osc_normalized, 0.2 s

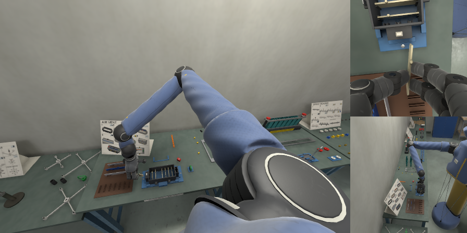R 594 -120 109, 2 5 -100, -75 66 1, 0, tips 0 -9 175, 15 10 177, -15 10 177. Base. Camera 124 -63 872, 61 -52 -60, -65 -76 0

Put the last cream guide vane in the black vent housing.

[-0.089, -0.154, 0.040, 0.022, -0.005, 0.528, 1.00, 0.000, 0.000, 0.000, 0.000, 0.000, 0.000, 0.000, 0.000, 0.000, 0.000, 0.000, 0.000]
